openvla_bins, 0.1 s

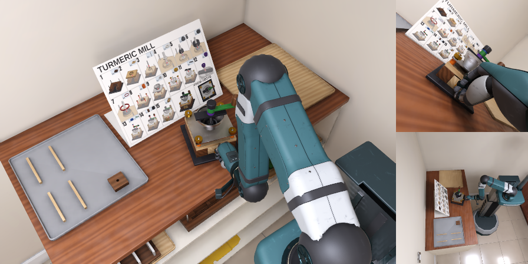R 75 85 1191, -14 19 97, -26 -96 15, 0, tips 15 40 123, 24 52 125, 6 54 125. Base. Camera 1029, -1 -62 -78

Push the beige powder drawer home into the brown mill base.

129 130 121 122 129 127 35 128 126 128 128 130 128 128 130 128 128 128 128
